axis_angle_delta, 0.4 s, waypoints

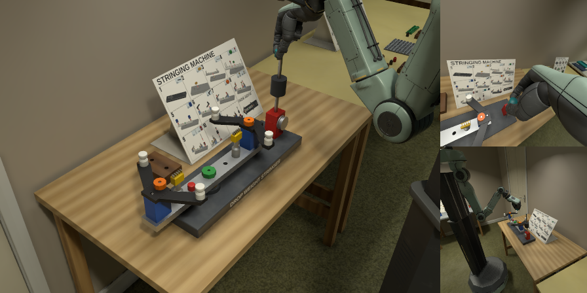R 487 208 398, 2 24 -97, 100 -9 0, 4, tips 20 39 148, 21 72 150, 8 54 76, -13 52 67. Base. Camera -584 579 895, 79 -15 -59, -19 -98 1

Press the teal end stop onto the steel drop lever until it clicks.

position: 4.7 -3.4 0.2; rotation: -0.24 -0.04 0.97 4.1; gripper: 0.0; thumb: 0.3 2.3 -0.8; index: 0.4 -2.3 -0.9; middle: 0.0 0.0 0.0; ring: 0.0 0.0 0.0
